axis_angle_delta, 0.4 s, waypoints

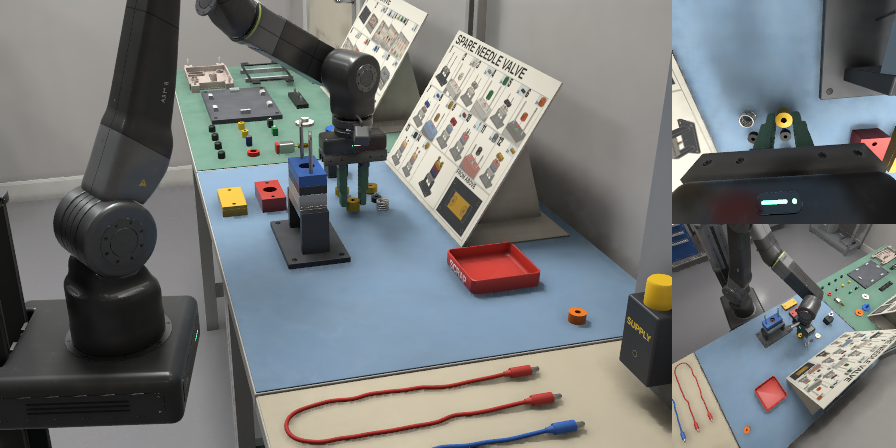R 445 222 28, 0 0 -100, -98 -20 0, 23. Base. Camera 363 -1150 598, 3 91 -41, 100 -4 -1

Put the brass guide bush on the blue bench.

position: 0.0 0.0 -0.7; rotation: 0.88 -0.42 0.21 0.1; gripper: 1.8
base: 0.0 0.0 0.0
